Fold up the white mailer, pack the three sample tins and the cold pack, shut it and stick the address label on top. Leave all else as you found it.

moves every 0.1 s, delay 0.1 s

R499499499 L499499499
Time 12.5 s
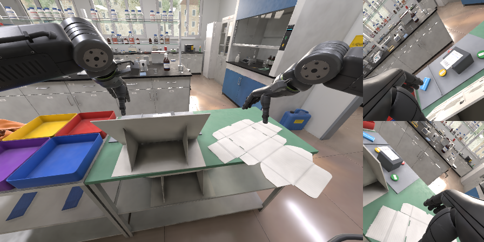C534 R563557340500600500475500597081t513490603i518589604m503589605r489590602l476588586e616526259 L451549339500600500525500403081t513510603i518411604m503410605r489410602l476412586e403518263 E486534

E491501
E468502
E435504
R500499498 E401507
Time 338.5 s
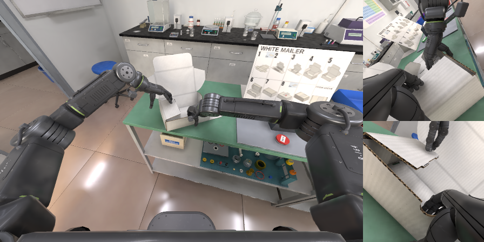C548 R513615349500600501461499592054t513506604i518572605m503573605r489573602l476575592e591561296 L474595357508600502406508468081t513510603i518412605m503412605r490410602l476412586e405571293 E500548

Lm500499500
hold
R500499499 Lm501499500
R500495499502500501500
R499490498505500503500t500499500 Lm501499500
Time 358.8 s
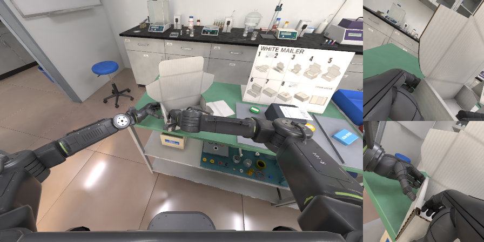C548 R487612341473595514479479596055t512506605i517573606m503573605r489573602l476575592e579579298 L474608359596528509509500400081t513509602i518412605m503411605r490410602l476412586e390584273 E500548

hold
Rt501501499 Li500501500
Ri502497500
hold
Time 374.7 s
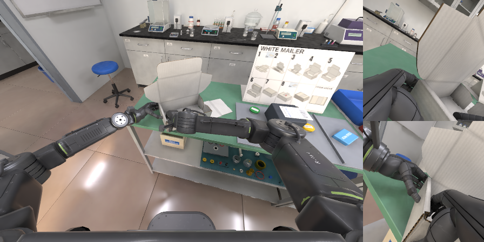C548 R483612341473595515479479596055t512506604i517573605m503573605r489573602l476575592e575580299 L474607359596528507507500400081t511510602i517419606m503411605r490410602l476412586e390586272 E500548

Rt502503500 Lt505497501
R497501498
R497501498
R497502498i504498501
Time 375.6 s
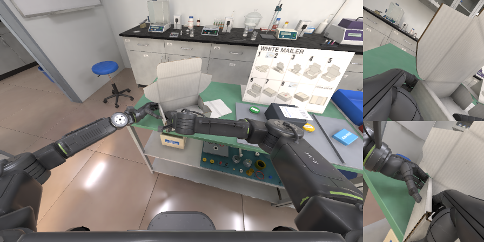C548 R482613340472595515480479596055t512506604i516573605m503573605r489573602l476575592e574581299 L473607359596528507507500400081t510510602i517419606m503411605r490410602l476412586e390586272 E500548

hold
R497504498 Lt506497501
R497505498
R496505498i505496501
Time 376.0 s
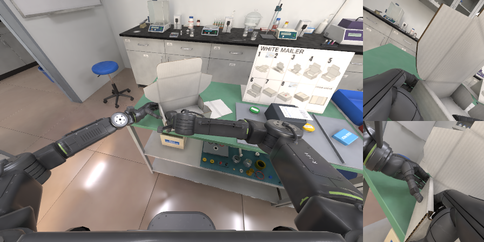C548 R482613340472595515480479596055t513506604i517574605m503573605r489573602l476575592e574581299 L473607359596528507507500400081t510510602i517419606m503411605r490410602l476412586e390586272 E500548

R496504498
Rt501502501 Li501506501
hold
R496504498t500502501i505496501
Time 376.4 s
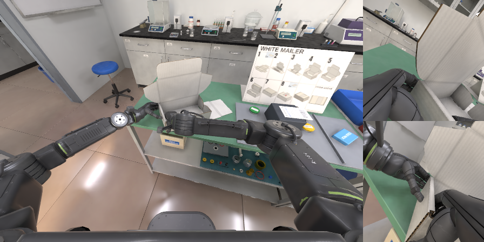C548 R481614340472595515480479596055t514506605i517573605m503573605r489573602l476575592e574581299 L473607359596528507507500400081t510510602i517419606m503411605r490410602l476412586e390586272 E500548

Lt507497501
R496504497
Rt500503499i505496500
Li501505501
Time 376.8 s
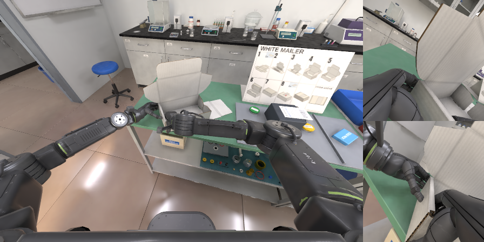C548 R481614340472595515480479596055t513505605i517573606m503573605r489573602l476575592e574581299 L473607359596528507507500400081t510510602i517420606m503411605r490410602l476412586e390586272 E500548

hold
Rt499502500
Ri505495500
hold
hold
Li501504501
Ri505494501
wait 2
Li501503500
hold
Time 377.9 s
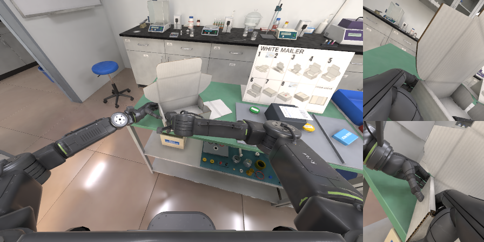C548 R481614340472595516480479596055t513506604i517573605m503573605r489573602l476575592e574582299 L473607358596528507507500400081t510510602i518419606m503411605r490410602l476412586e390586272 E500548

Li500502500
Lt508497501i500503501
Li500504501
Li500503501
Ri505493500
Rt499503500
Lt508496501i501502500
hold
Li501501500
Ri505493501
hold
Li500502500
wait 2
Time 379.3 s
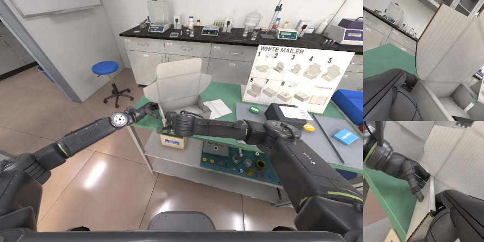C548 R481614340472595516480479596055t513506604i517573606m503573605r489573602l476575592e574582299 L473607358596528506506500400081t510510602i518419606m503411605r490410602l476412586e390586272 E500548

Lt508497501
Li500503501
hold
Li500504501
Ri505493500
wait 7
Lt509496501
Ri506492500
hold
hold
hold
hold
hold
hold
Ri505492500
hold
hold
hold
hold
Rt499504501
Li500503500
hold
Li500503501
Li500505501
Rt500504500 Li500505501
Li500503500
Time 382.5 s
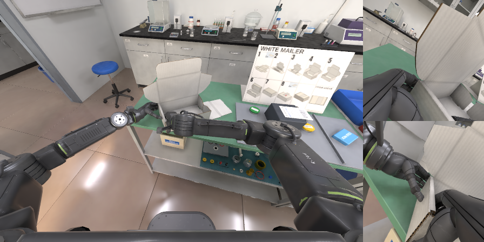C548 R481614340472595515480479596055t512506605i518573605m503573605r489573602l476575592e574582299 L473607358596528506507500400081t510511602i517419606m503411605r490410602l476412586e390586272 E500548

Rt500504499
Li500504501
Li500505501
Ri504492501
Li500504501
hold
R500500499500500500500
R499501498499499500500
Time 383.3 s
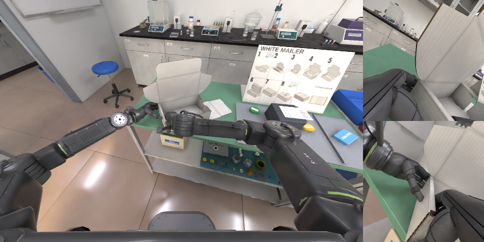C548 R481614340472595516480479596055t512506604i518573606m503573605r489573602l476575592e574582299 L473607358596528506507500400081t510511602i517419606m503411605r490410602l476412586e390586272 E500548

R499502498499498500500 Li500503500
R499503498i504494500
R500503499499497499500 Li500502500
R501503499
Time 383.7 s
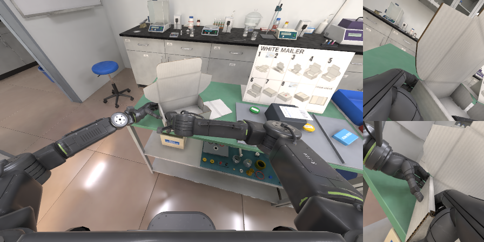C548 R482614340472595516481479596055t513505604i518572606m503573605r489573602l476575592e574582299 L473607358596528507507500400081t510511602i517419606m503411605r490410602l476412586e390586272 E500548

hold
R501502500 Li500504501
R501502500
Ri502495499
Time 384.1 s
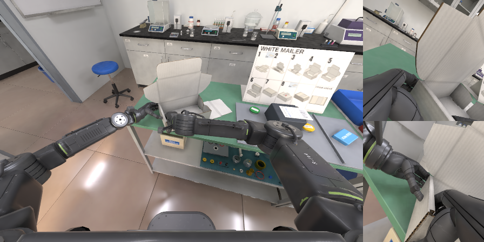C548 R482614340473595515480479596055t513505604i519572606m503573605r489573602l476575592e575581299 L474607358596528507507500400081t511510602i517419606m503411605r490410602l476412586e390586272 E500548

Rt499505500 Lt508496501i500503500
hold
Li500503501
Rt498505501i501496501 Li500505501
Li500505501
Li500504501
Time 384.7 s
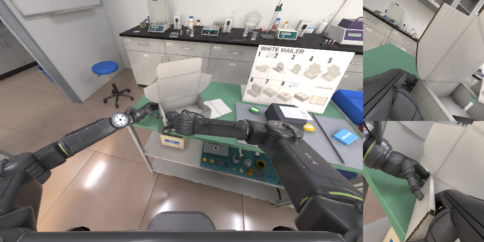C548 R483614341473595514479479596054t513506605i519572606m503573605r489573602l476575592e575581299 L474607359596528507507501400081t512510602i518419606m503411605r490410602l476412586e390586272 E500548

Ri501496500 Li499504501
R500501499500499500500 Lt507496501
Li499504500
Ri501496500 Li500503500
hold
Rt499504499 Lt506497501
Li499504501
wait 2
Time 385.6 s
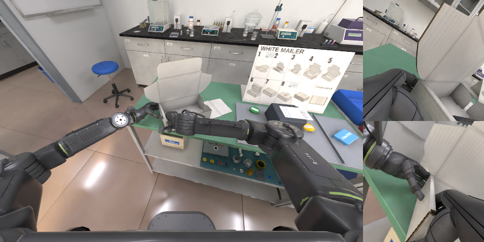C548 R483614340472595514479479596054t512506604i518572605m503573605r489573602l476575592e575581299 L474607359596528507507501400081t512510602i517419606m503411605r490410602l476412586e390586272 E500548

Rt500504500
Rt500503500i501497500
hold
Lt505497500
Rt501503500
Li500503500
Lt505497501
Ri501497501
Rt501503501 Lt504496501
Lt504496501i499504501
hold
L501500500i499505501
Rt501502500
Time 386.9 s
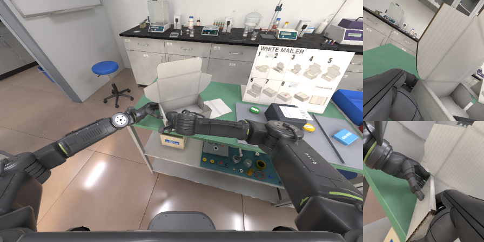C548 R483614340472595514479479596054t512506605i517573606m503573605r489573602l476575592e575581299 L474607359596528507507500400081t512509602i517419606m503411605r490410602l476412586e390586272 E500548

Li500505501
hold
Ri502498500
hold
Ri502498499 Li500505501
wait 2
Rt501502499
Li499505501
hold
R501500499t501501500i501498501
R502500499 Li499504501
R504500500
R504500500 Li499504500
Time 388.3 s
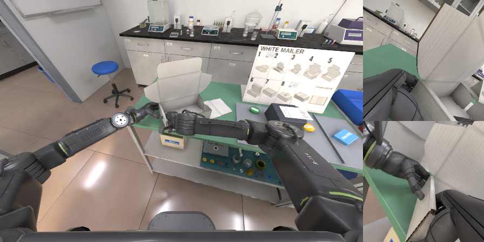C548 R483615340472595514479479596055t513506604i518573605m503573605r489573602l476575592e575581299 L474607359596528507508500400081t512509602i517419606m503411605r490410602l476412586e390586272 E500548

R505499501 Li500503500
R504499501 Li500502500
R504499501t499502500
R503499501t499502501
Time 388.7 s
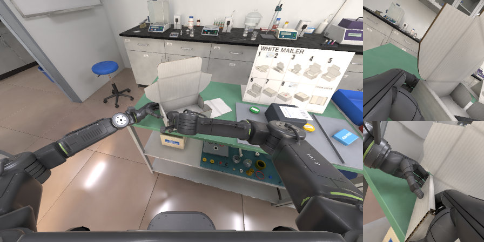C548 R484614341473595514479480596054t514506604i518572606m503573605r489573602l476575592e576581298 L474607359596528508508500400081t514508603i517419606m503411605r490410602l476412586e390585272 E500548

Ri500499500
hold
R501499499
Ri499501500
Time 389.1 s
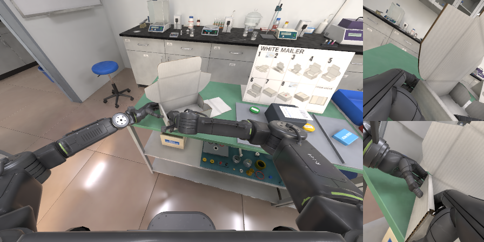C548 R485614341473595514478480596054t513506605i518572606m503573605r489573602l476575592e577581298 L474607359596528508508500400080t515507603i517419606m503411605r490410602l476412586e390585273 E500548

Lt500499500
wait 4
Lt500499500
Lt499499500
Rt499501499
hold
hold
Lt499501501
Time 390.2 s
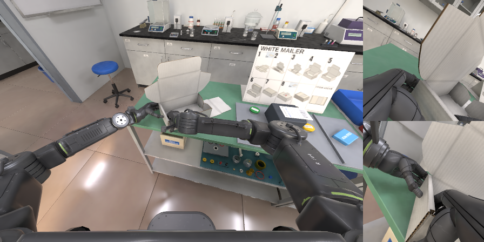C548 R485614341473595514478480596055t512506604i518572606m503573605r489573602l476575592e577581298 L474607359596528508508500400079t514506603i517419606m503411605r490410602l476412586e390585273 E500548

Lt499503501
Li499503500
Lt499503499
hold
Li500504501
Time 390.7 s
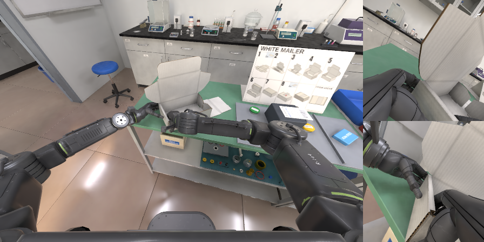C548 R484614341473595514478480595055t512505604i518572606m503573605r489573602l476575592e577581298 L474607359596528508508500400081t513510603i517420606m503411605r490410602l476412586e390585273 E500548

Rt501502501 Lt500501500
hold
Rt501503501
Li500502500
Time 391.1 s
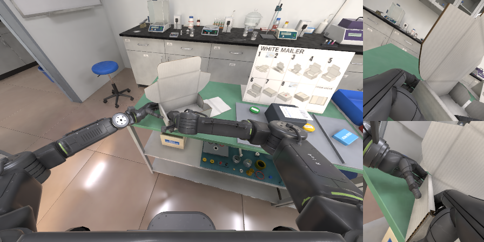C548 R485614341473595514478480595055t512505605i518572606m503573605r489573602l476575592e577581298 L474607359596528508508500400081t513511603i517420606m503411605r490410602l476412586e390585273 E500548

hold
Rt501503500
Li500504501
hold
hold
Li500503500
Li500502500
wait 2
R502495499501498499500t501501500i500502500r500501500l500501500
R504490499501496498500t501499500i500503500m500503501r500503500l500502499
R506482500501493496500i500503500 Li500503501
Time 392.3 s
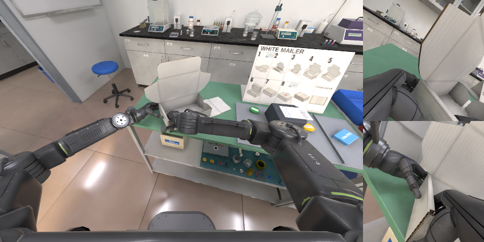C548 R485614341473595514477479595055t513505605i518573606m503573605r489574602l476576591e577580298 L474607359596528508508500400081t513511603i517420606m503411605r490410602l476412586e390585272 E500548

R506477500501492494500t500498499r500503500l500502499
R504474500500493493500i500502500m500501500l500503499
R501472500500496492500i500501500e495473510
R498472500499499491500t499501500e490467512
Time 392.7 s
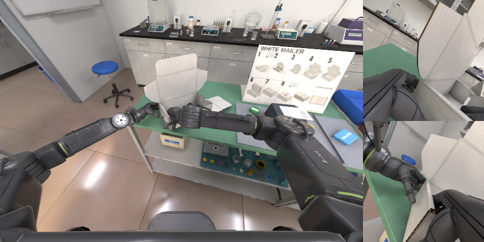C548 R486607341478597513468480593062t513502604i518576606m503576606r489577602l477576591e578574300 L474607359596528508508500400081t513511603i517420607m503411605r490410602l476412586e390585273 E500548

R497472499499500490500e486460513 Li500502500
R494475501496500489500e479456514 Li500501500
R491478503493500488500t499502501e474454513
R487483509491500489500e469457511
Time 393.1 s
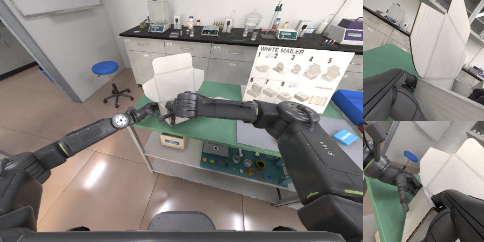C548 R485598341489599510466487593063t513501604i517576606m503576606r489577602l477578591e572560305 L474607359596528508508500400081t513511603i517420606m503411605r490410602l476412586e390585273 E500548

R484487514491500491500t499503501e467463508 Li500501500
R484493518493500494500e471471505 Li500501500
R485499519t500509501i501499500m500499500r500495500l500496501e476480503
R489503518t501514501i501498500m500498499 Li501505501
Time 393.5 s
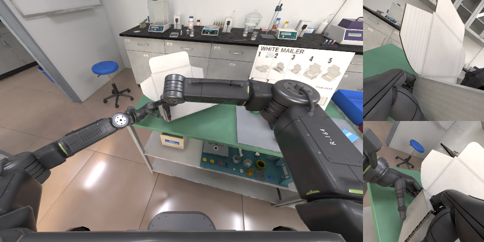C548 R481595346500600500466500594070t512494604i517575606m503576606r489577602l477578591e563549307 L473607359596528508508500400081t513511603i516416605m503411605r490410602l476412586e390585272 E500548

R492504515
Rm500499500r500498500l500499500 Lt500499500i503513504
Li503516505
R498502504
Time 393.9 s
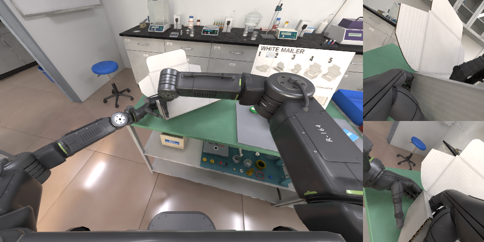C548 R479595349501600499466501594072t511489602i516571606m503575605r489572602l477574592e560548307 L472607360596527508509499400081t513511603i514407602m503411605r490410602l476412586e390585272 E500548

Li504518506
hold
Li505519506
hold
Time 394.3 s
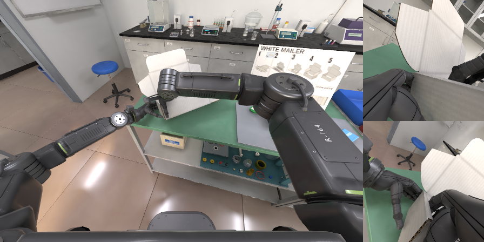C548 R478596349500600499466501594073t512487602i516571606m503575605r489572602l477573592e560548307 L472607360596527508509498400081t512510603i515406601m503411605r490410602l476412586e390586272 E500548

hold
Li506519506
hold
Li506519506
Li506519506
hold
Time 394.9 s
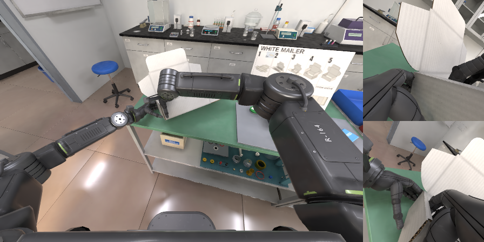C548 R478596349500600499466501594073t512487602i516571606m503575605r489572602l477573592e560548307 L472607360596527508509498400081t512510603i517406601m503411605r490410602l476412586e390586272 E500548

hold
Li505520506
hold
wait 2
Li503519506
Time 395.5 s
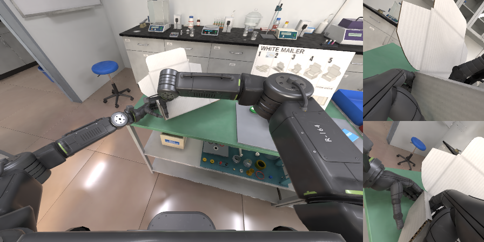C548 R478596349500600499466501594073t512487602i516571606m503575605r489572602l477573592e560548307 L472607360596527508509498400081t513510603i519405602m503411605r490410602l476412586e390586272 E500548

R500501502
R501501501
R503501498 Li503520506
R505502496
R507503493
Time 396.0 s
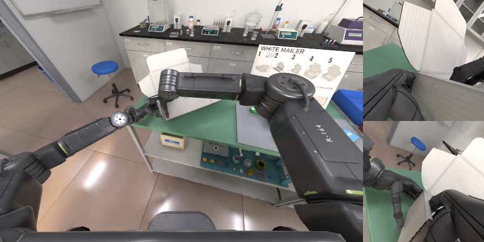C548 R479596348500600499466501594073t512488602i516572606m503575605r489572602l477573592e561548307 L473607359596527508509498400081t513510603i519409603m503411605r490410602l476412586e390585272 E500548

R508503492 Li502516504
R508504492501500501500
R507507492 Li501512503
R506509493501500502500e508504499
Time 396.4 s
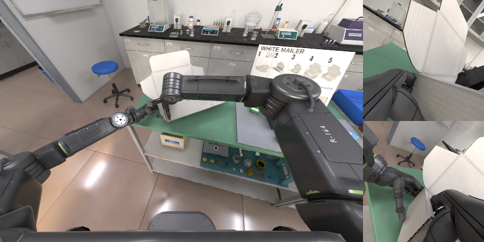C548 R482597346500600500466500594069t513493604i517575605m503575605r489572602l477573592e565549307 L473607359596527508509499400081t512510603i520415605m503411605r490410602l476412586e390585272 E500548

R506511494501499503500 Li500510502
R506512495502499503500
R505513494502500503500 Li499508501
R505513495502500503500
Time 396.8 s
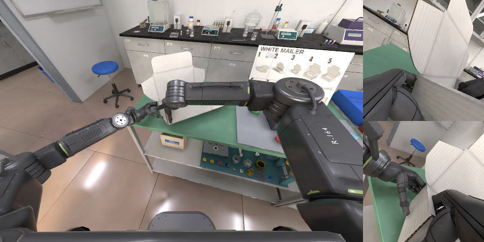C548 R483601344497600501466498594065t513497604i517574606m503575605r489572602l477573592e568551306 L473608359596528508508500400081t513510603i519417606m503411605r490410602l476412586e390586272 E500548

R505513494501500504500 Lt500501500
R505514494502499504500 Li500508502
R506514494502499504500t499512501i500498500m500498500 Li499507501
R506514494502499504500t499510501r500498500l500498500 Li499507501
